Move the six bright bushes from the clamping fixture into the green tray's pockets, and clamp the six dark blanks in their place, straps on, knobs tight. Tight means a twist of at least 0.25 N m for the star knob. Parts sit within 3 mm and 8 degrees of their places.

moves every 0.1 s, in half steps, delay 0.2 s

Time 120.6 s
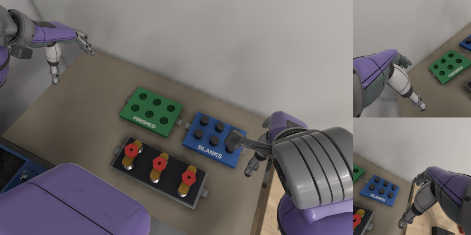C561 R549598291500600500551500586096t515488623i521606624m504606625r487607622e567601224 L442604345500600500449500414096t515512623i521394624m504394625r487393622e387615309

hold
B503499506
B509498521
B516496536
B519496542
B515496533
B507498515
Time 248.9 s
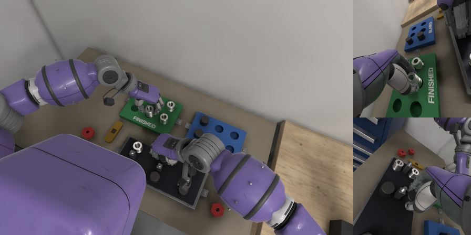C561 R501662304500600501417500556023t515527624i524565625m507565625r490543556e572607239 L486664349501600500400501494022t515472624i523434625m506435624r489457556e397618314

L503496497
L506500498
L504502499
L500504500
hold
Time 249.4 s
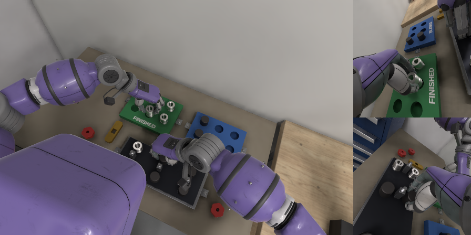C561 R501662304500600500417500556023t515527624i524565625m507565625r490543556e572607239 L486664349501600500400501494022t515472624i523434625m506435625r489457556e398618315

L497504499
hold
L497502499
L497500497
hold
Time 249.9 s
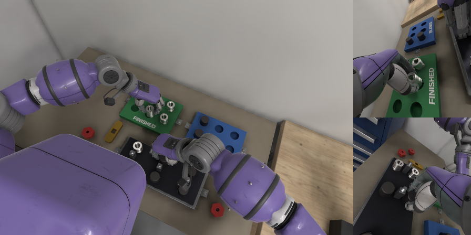C561 R501662304500600501417500556023t515527624i524565625m507565625r490543556e572607239 L486664349501600500400501494022t515472624i523434625m506435624r489457556e397618315

L496498500
L496498500
L500500500
L502502499
L502504499
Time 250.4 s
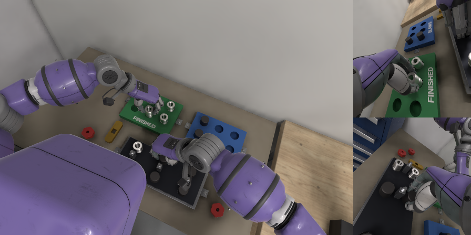C561 R501662304500600500417500556023t515527624i524565625m507565625r490543556e572607239 L485664349501600500400501494022t515472624i523434625m506435625r489457556e397618314

L500504500
L498504501
L498504501i499507498m500505499
L500504500501500502500
L500504500
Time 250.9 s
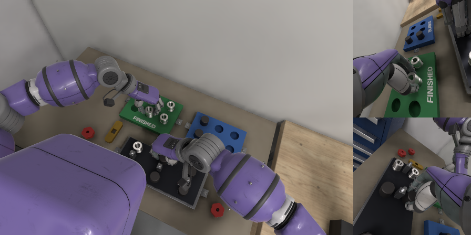C561 R501662304500600500417500556023t515527624i524565625m507565625r490543556e572607239 L486665349501600500400501494022t515472624i523434625m506435625r489457556e397619314

L500504500
L500506500
L500506500
L500504500501500502500
L500504500
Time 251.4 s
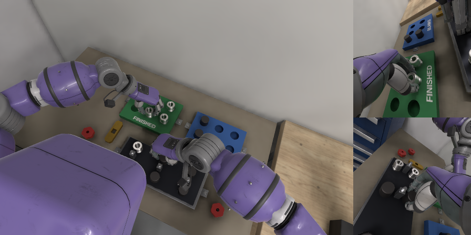C561 R501662304500600500417500556023t515527624i524565625m507565625r490543556e572607239 L486667349500600500400500494022t515472624i523434625m506434625r489457556e397619315

L500506500
L500506500
Rt502514496i499495499 L500506500
L500508500
hold
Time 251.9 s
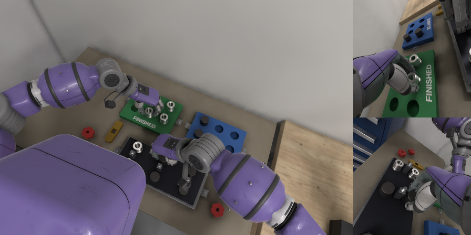C561 R501662304500600501417500556023t515527624i524565625m507565625r490543556e572607239 L486667349499600501400499494022t515472624i523434625m506435625r489457556e397620315

L499506498
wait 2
L500500500500500500500
hold
L500500500
hold
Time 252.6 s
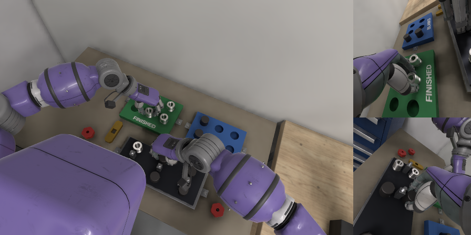C561 R501662304500600500417500556023t516528624i524566626m507565625r490543556e572607239 L486667349499600501400499494022t515472624i523434625m506435625r489457556e397620315

hold
R500504500 L500502500500498500500t500491498i499505499m500503499
R500508500t501509498i499495499m499495498 L500502500497496499500t500498500i500501500m500501500
R500510500500498500500t500503499i500498499m500498499 Lt500501500i500499500m500499500
R500508500500496500500t500499500i500501500m500501500 L500498500500498500500t500501500i500499500m500499500
Rt500499500 L500478500t500502500i500498500m500498500
R500498500t500499500i500502500m500502500 L499454498500500500500t500502500i500497500m500497500
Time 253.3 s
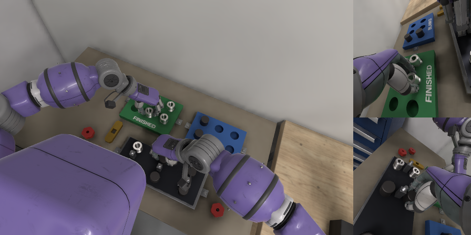C561 R501664304500600501417500556024t516527624i524566626m506565625r490543556e572608239 L486667349500600500400500492024t514473625i523434625m506434625r489457556e397620315

R500472500t500498500i500503500m500503500 L496436489500506500500t501506500i500494500m500494500r500501502
R501444504t500495500i500506500m500507500r500499502 L489436472500510500500t501508500i500492500m500491500r500501505
R511432511500506500500t500491500i500509500m500509500r500499505 L476452445500512500500r501501505e465478488
R523436521500512500500t500494500r500499505 L469468422500512500500r501501506e451484479
R550460540500514500500i500503500r500499506 L469480411500514500500r500501505e448488478
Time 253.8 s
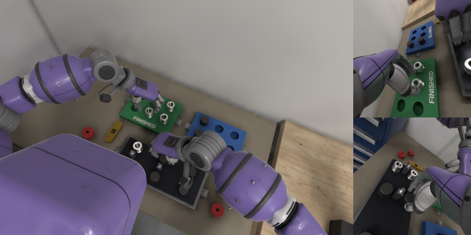C561 R501658305500600501416500555032t516523624i524570626m506570625r490543556e572606238 L485656346500600500400500495037t515479625i523427625m506427625r489458558e395616314

R570488558498514501500r500499505e498504505 L472486408498514501500r500501504
R583502574498516501500r500499504e493508516 L475490405498514501500
R579508579500516500500 L477494404498514501500r500500501
R578514583501516497500 L478498401498514501500r500500501
R575516586501516497500r500500501 L483500403498514501500
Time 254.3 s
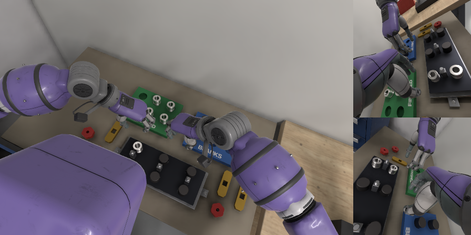C561 R515650317499600500424500565044t515517624i524576626m506577625r490541565e571604239 L477650323500600501400500507044t515483624i523424625m506423625r490460565e383612308

R567522587502516499500e469518547 L486514422497514499500
R557530583502516499500 L490530444497514499500
R537544556501512497500 L494546470498510501500
R520558529501508497500 L500554489498506501500
R510552509 L501546497
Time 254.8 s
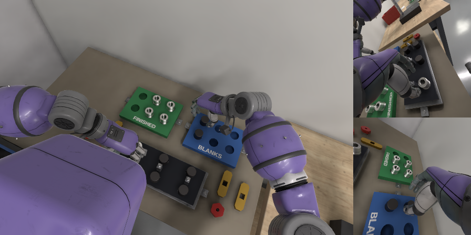C561 R533655339499600500434500575044t515517624i524576626m506577625r490540566e564610251 L473653301500600501402500520044t515483624i523424625m506423625r490460566e376614305

R503536501502502499500t500503500i500497500m500497500 L499530498t500497500i500503500m500503500
R500518500502504499500t500508500i500491500m500491500 L500514500500502500500t500491500i500508500m500508500
R502506499500504500500t499511500i500488500m500488500 L500504500500504500500t500488500i500512500m500512500
Rt499511500i500487500m500488500 L500500500500504500500t500488500i500512500m500512500
R500498500500502500500t500498500i500494500m500494500 Lt500499500i500501500m500501500
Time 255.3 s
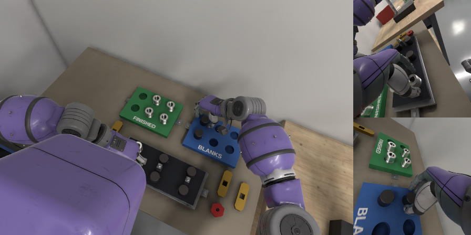C561 R536666343500600500438500578038t516520624i524573626m506573626r490540566e563616253 L472663300500600500403500523038t515480625i523427625m506426625r490460566e376618305

Rt500501499i499498499m500499499 Lt500496498i500500499m500500498r500500499
Rt501509498i499498499m500498498r500500498 Lt501490496i499503498m500502497r500500497
R500496500t502516497i499496499m500496498r500500497 L500498500t501488496i499505498m500505498
R499478498t501515496i499494498m500495498r500500497 L500480500r500500497e498484501
R497454497t501514496i499491497m499492497r500500497 L498456501t501490498i499507499m500506499r500500497
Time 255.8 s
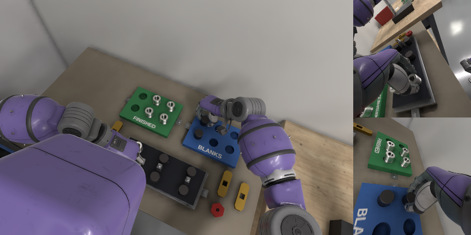C561 R536665343500600500439500579025t515525624i524564626m506565625r490540566e563616252 L472663300500600500403500525024t515472624i524434625m506433624r490460565e376618305

R489430487500496500500r500500497e501460491 L498428501502498499500e499488498
R476422473500494500500r500500497e506454483 L498412505500494500500m500506498r500500497e503466497
R457440451500492500500t501514497m500493498r500500497e517458467 L496424523500492500500
R438464430500490500500 L496448545500490500500r500499497
R427474424500488500500i498492498r500501497 L497476572500490500500
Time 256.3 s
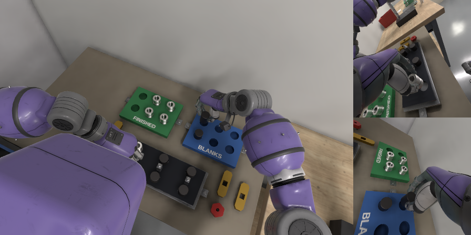C561 R534653340500600500437500578023t515526624i524564625m506564625r490540561e564609250 L472649300500600500403500523022t515472624i523434625m506434625r490460560e376613305

R419478427498488501500 L496496594500488500500
R414480431498488501500e506474478 L498508602500488500500r500499498
R409482435498488501500t502515496r500501499e497470488 L498510604500488500500
R403486440501488502500e490470497 L501510605501488502500
R399490447499488503500e483476511 L505512604503488501500
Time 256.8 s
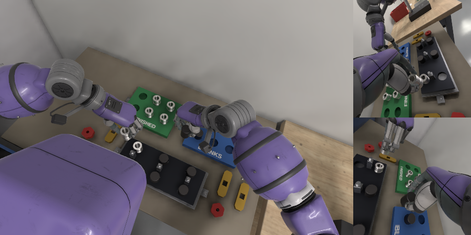C561 R515646321501600500430500571023t515526624i524564626m506564626r490541557e569602241 L471643320501600500401501513022t515472624i523435625m506434625r490458557e379612306

R396490451498488501500e474474521 L512518605502488499500
R396492455500488500500e465470527 L515520604502488499500
R397494457500488500500e462468528 L519522602502488499500
R405500460501488502500e459474531 L522524599503490501500
R431528472499490503500e471494529 L520534589503490501500
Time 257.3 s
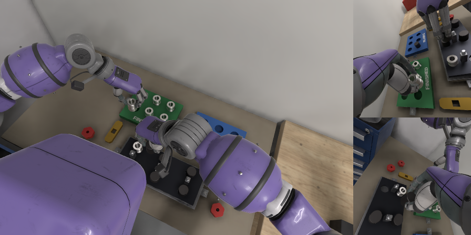C561 R488643306501600500422500563023t515526624i524564626m506564626r490542556e563594244 L473647348500600499400500502022t515472624i523435625m506434625r490458556e389613311

R462558485498492501500e482512526 L518544572503490501500
R485568495 L512548541
R495562498501498502500 L506548515
R499548498 L503538503
R501532497 L503526501
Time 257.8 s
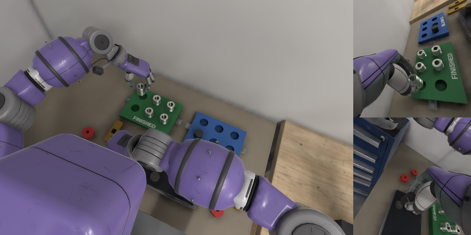C561 R472653300501600500418501557023t515526624i524564626m506564626r490542556e556593251 L477657368500600499400500494022t515472624i523435625m506434625r490458556e405617316

R499516498 L502514499
Rt500514496r500501500
L500504500
hold
hold
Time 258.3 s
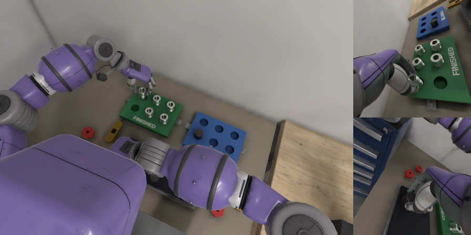C561 R472661300500600500417500556023t515526624i524564626m506564626r490543556e557596253 L478663369500600500400500494022t515472624i523435625m506434625r490458556e405620316

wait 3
Lt500489497i499506498m500504499r500499500
L500502500
Rt502515496i499493498
L499500498
L498498501
hold
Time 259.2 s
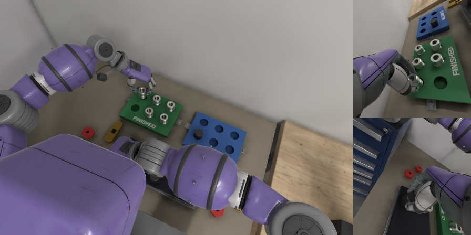C561 R472661300500600500417500556023t514526624i524564626m506564626r490543556e557596253 L478663369500600500400500494022t515472624i523434625m506434625r490457556e405620316

R500498500 L499498503
L503498503
L503500501
L502502499
L497504499
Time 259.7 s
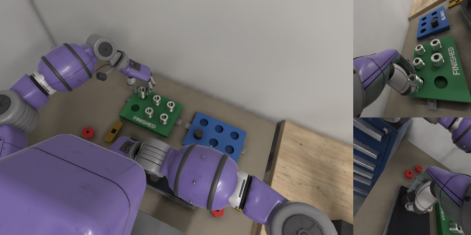C561 R472661300500600500417500556023t514526624i524564626m506564626r490543556e557596253 L478662369500600500400500494022t515472624i523434625m506434625r490457556e405620316

hold
L501504502
L499504503
L501502502
L502500499
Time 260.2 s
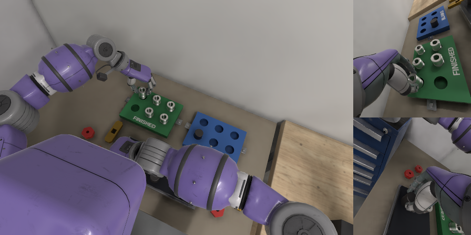C561 R472660300500600500417500556023t514526624i524564626m506564626r490543556e557596253 L478662369500600500400500494022t515471624i523434625m506434625r490457556e405620316

hold
L500498500
L501498497
L501500497
hold
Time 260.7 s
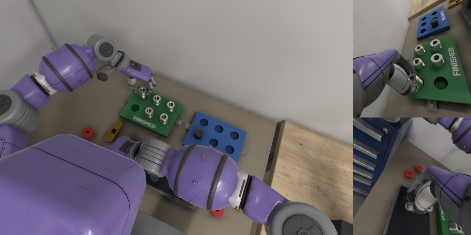C561 R472660300500600500417500556023t514526624i524564626m506564626r490543556e557596253 L478662369500600500400500494022t515471624i523434625m506434625r490457556e405620316

L500502500
L500504500
L500506500
L500504500
L500504500
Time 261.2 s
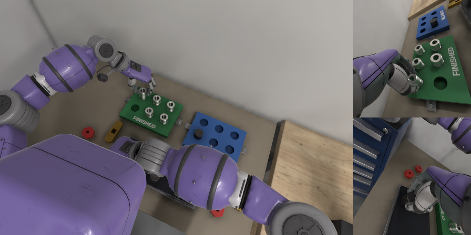C561 R472661300500600500417500556023t514526624i524564626m506564626r490543556e557596253 L478663369500600500400500494022t515471624i523434625m506434625r490457556e405621316

L500504500499498498500
L500506500
L499504498
Rt503515497m500493497 L499504498
L500504500501500497500
